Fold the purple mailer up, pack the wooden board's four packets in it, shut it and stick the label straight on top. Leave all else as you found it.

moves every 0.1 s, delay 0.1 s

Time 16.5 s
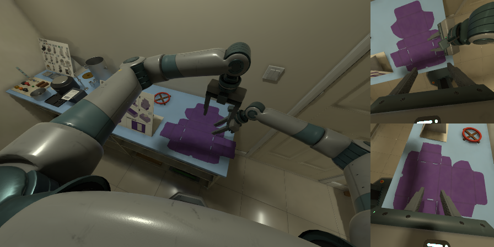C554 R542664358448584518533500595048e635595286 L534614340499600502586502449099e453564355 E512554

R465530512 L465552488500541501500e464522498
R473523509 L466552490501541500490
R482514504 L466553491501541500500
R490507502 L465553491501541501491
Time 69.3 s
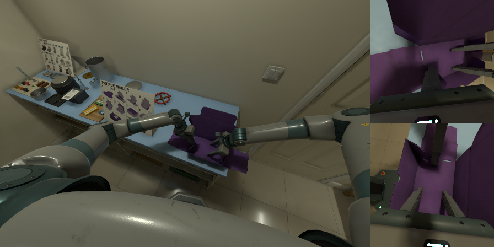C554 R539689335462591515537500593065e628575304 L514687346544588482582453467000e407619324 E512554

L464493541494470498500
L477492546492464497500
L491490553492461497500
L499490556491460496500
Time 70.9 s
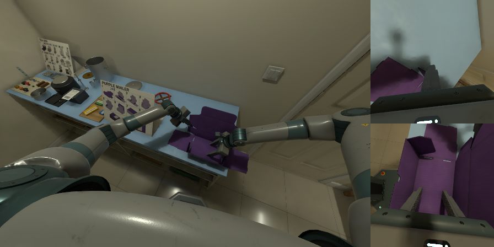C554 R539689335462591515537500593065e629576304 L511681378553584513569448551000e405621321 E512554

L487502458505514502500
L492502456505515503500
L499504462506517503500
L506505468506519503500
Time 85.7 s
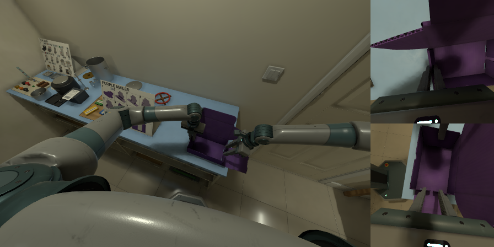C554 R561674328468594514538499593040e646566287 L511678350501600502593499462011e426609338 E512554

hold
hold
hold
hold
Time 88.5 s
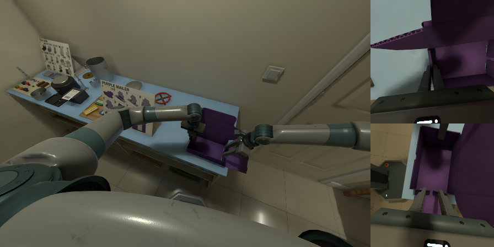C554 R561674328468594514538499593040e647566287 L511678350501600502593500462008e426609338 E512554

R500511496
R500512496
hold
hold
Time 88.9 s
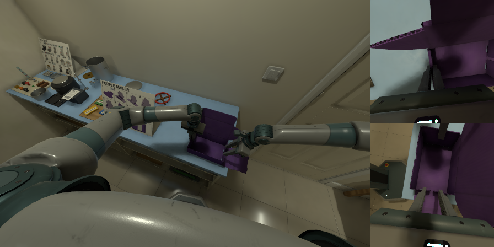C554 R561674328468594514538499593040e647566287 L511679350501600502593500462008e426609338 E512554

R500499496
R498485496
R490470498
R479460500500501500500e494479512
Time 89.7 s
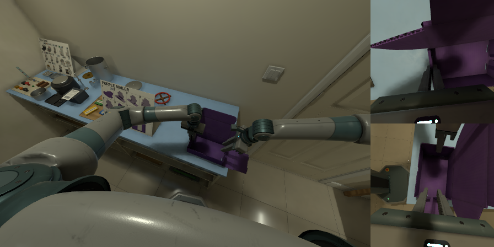C554 R552663328469593518544498590029e645563289 L511678350501600502593500462008e426609338 E512554

R446498512517532513500
R447498512518533514491
R447498513518533514500e455588496
R446498514518533514493e443589497
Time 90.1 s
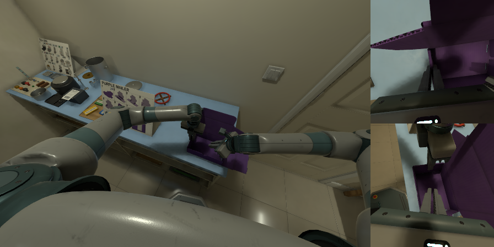C554 R535663332468584543571492570007e638587289 L510678350500600502593500462008e426609338 E512554

R446498514518534514500e431588496
R448500513518534514500e423584492
R452508516517531513500e422574489
R458516519515526510500e428560488
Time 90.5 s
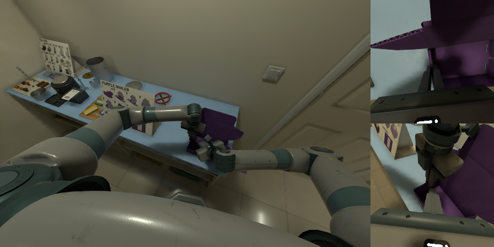C554 R518662337477569568593494538000e618614288 L511679350501600502593500462008e426609338 E512554

R471521515510518507500e449540489
R484522508 L499506500
R495521500 L499508500
R500519497 L499509500
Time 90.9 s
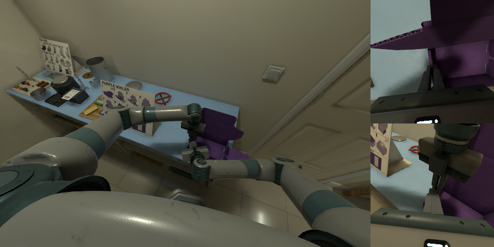C554 R507668342488558581599500514000e600630285 L511679350501600502593500462008e427609338 E512554

R501516495 L500512500
R503518494499500499500 L499514500
R503518494
hold
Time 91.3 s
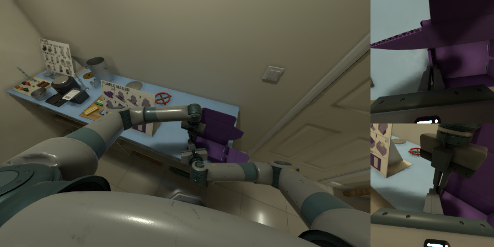C554 R506670342488555583599501513000e599632283 L511679351501600502593500462009e427609338 E512554

hold
L499511500
hold
hold
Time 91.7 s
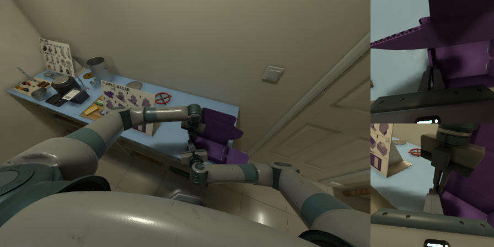C554 R506670342488554584599501513000e599633283 L511680351501600502593500462009e427610339 E512554

R502500498e500495507 L499507500
R504484497494500498500e502491511 L500504500
R515471495491502499500e509486513
R529461493487505500500e518482512 L499504501
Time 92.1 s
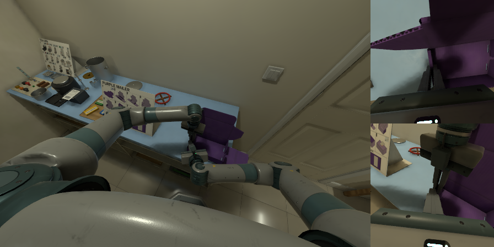C554 R507670341489556582599501513000e599632283 L511680350501600502593500462009e427609338 E512554

R543466489480510502500e522479511 L493503506
R549475488473513503500e523478510 L487503513
R553484491468516503500e523478509 L481503519
R554491493466517503500e524478507 L478503522
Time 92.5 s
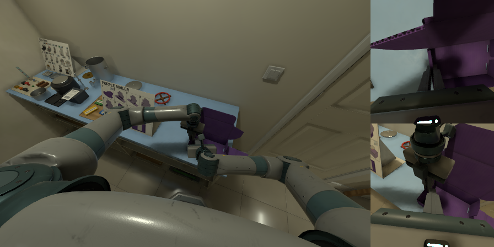C554 R518659338494570571600504504000e605626286 L510679351501600501593499462009e425609337 E512554

R555494494465517503500e526476507 L476502522
R556497494465517503500e532464512 L475501521
R557498495465517504500e540450516 L476501521
R558498496466517504500e544440516 L478501520
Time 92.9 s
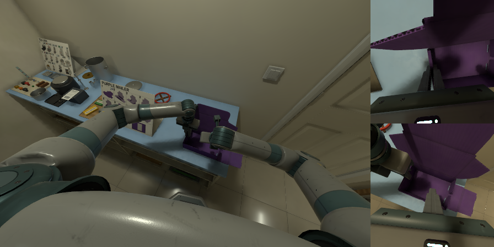C554 R536657336502592540598505483000e613618288 L503680358501600501593499462009e420607337 E512554

R559500497470516504500e542450504 L481501517
R559504495476513503500e537466491 L485501513
R556515492485508502500e534484477 L490503508
R552526489 L495504504
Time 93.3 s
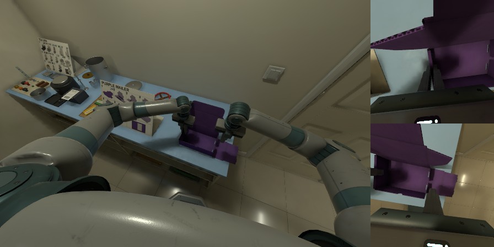C554 R555657335502600506594500465000e627602290 L497680364501600502593499462009e415604337 E512554

R548536488 L497505501
R546542487
R544544487
R543544486e518509461
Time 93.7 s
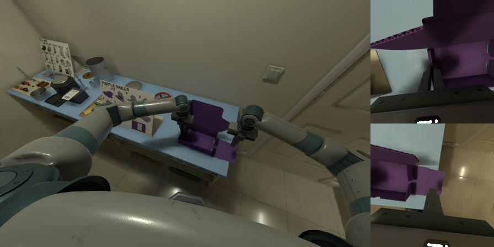C554 R571667332501600499593499462000e636601280 L496679365501600501593499462009e414604338 E512554

R537537487
R529528490
R518516494
R509508497
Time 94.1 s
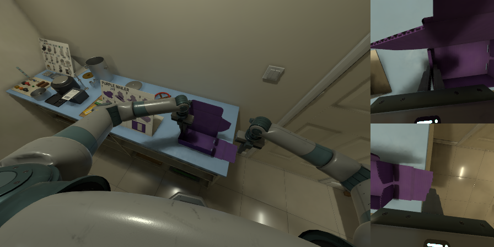C554 R584680328501600499593499462000e642603268 L496679365501600501593499462009e414604338 E512554

hold
hold
hold
hold
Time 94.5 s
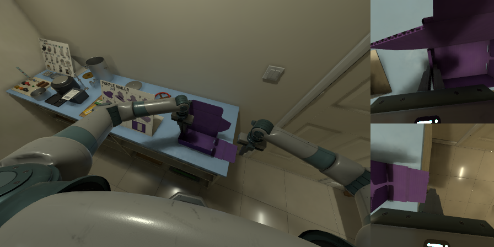C554 R586682327501600500593499462000e643603266 L496679365501600501593499462009e414604338 E512554

R499510499501501502500
R499521499502501505500
R499530499503501507500
R499531500503501508500
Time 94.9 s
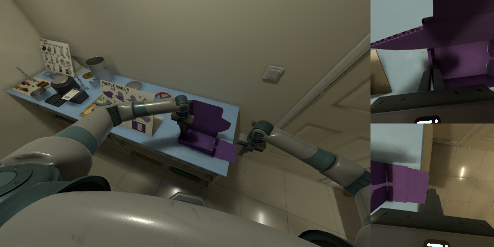C554 R586685327499600500592501462000e643604265 L496679365501600501593499462009e415604338 E512554

R495523501
R491513503502500503500
R488502505 L498505500
R489496504 L499505500
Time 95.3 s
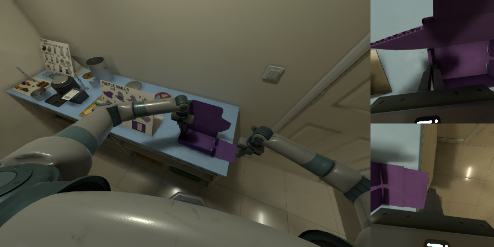C554 R585693328492600503592508461000e642607262 L496679365501600502593500462009e414604338 E512554

R491489503500500499500 L500505500
R492484502499500498500 L500506500
R490479503499500497500 L501506499
R488476504498500496500
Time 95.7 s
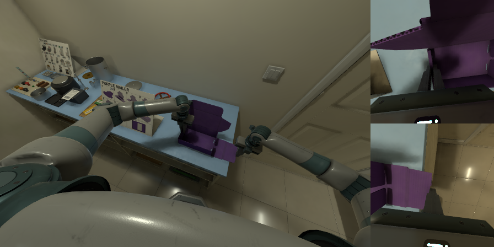C554 R583691328494600503592507461000e641608263 L496679365500600502593501462009e415604338 E512554

R485474505498500496500
R483474506498500496514
R483474506499500497510 L500506499
R483476506500500499525
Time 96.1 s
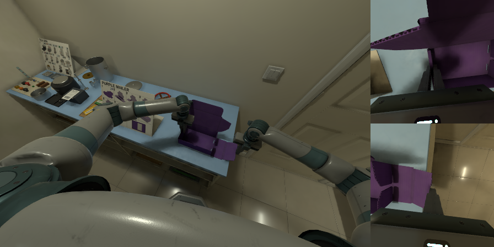C554 R581683329499600500592501461000e640606269 L496680366500600502592501462009e415604338 E512554

R483482506 L501506498
R486488505500500501530
R487495505
R490499504500500500508
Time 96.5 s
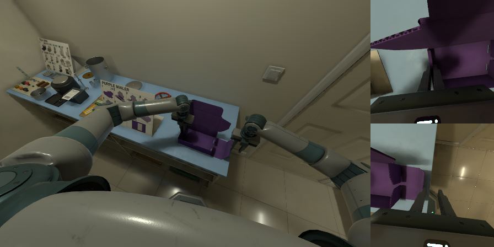C554 R576676331500600500592500461039e638606273 L496679366500600502592501462009e415604338 E512554

R493503503 L500506499
R495503502500500500507
R494492502e498496507 L499506499
R490479503e498492512
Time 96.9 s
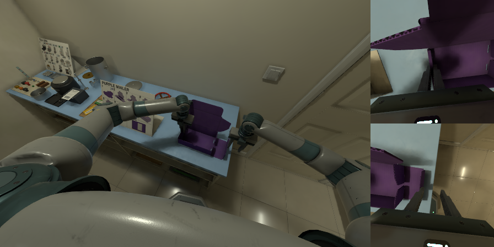C554 R574677332500600500592500461054e636607275 L496679366500600502592501462009e415604338 E512554

R482470506
R475468508500500500504
R468474512
R464482514
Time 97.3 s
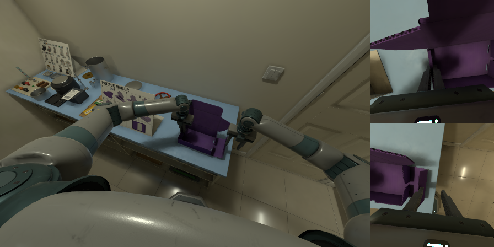C554 R570671333500600500592500461058e634604280 L496679366500600502592500462009e415604338 E512554

R464492515502500502500
R466501514504500505506
R469508513507500508500
R472512513508500511504
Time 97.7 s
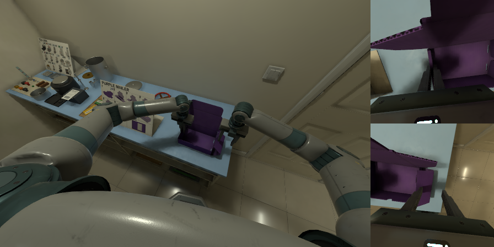C554 R558665338499600501592502461063e627606287 L496679365501600502592500462009e415604338 E512554

R479516511508500513500
R487517509507500514500
R494514506505500511500
R497508504
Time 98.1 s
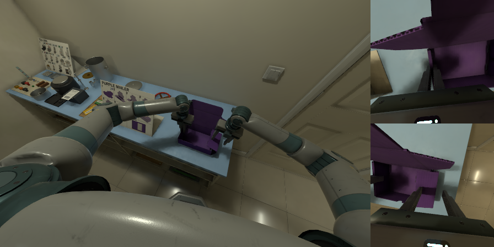C554 R550670342486598509591517462067e626611283 L496679366501600502593500462009e415604338 E512554

hold
hold
hold
R500501500
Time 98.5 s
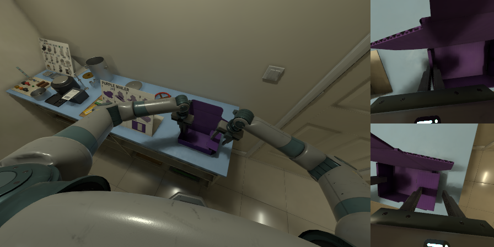C554 R549672343480597512590523463067e628612281 L496679366501600502593500462009e415604338 E512554

hold
hold
R491501503503500506472
R484502506505500511465
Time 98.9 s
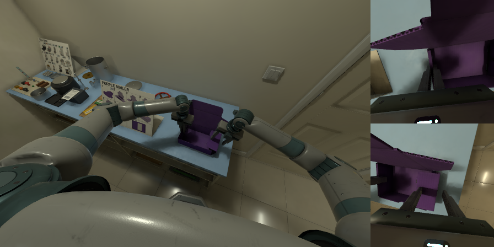C554 R550672343480597512590523463067e628612280 L496679366501600502593500462009e415604338 E512554

R483504507
R489506505502500504490
R494509503498500495500
R498512501495500487493e479498526
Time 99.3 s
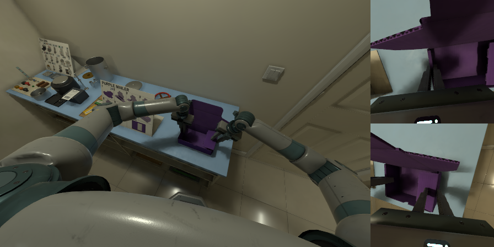C554 R545673345471594516587533464030e628614278 L496680366501600502593500462009e415604338 E512554

R500512500493500482500e473496535
R501512500492500480490
R502512500491501481500
R501512500492501485492
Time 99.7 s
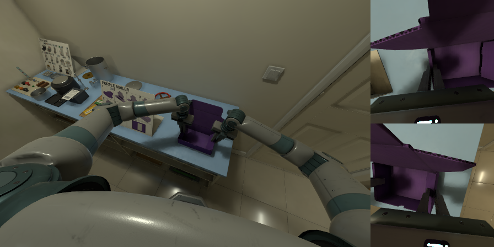C554 R546676345487599509591516462016e621613287 L496680366500600502593501462009e415604338 E512554

R502511500494500490492
R503511499497500495493
R503511499499500498493
R503511499500500499493
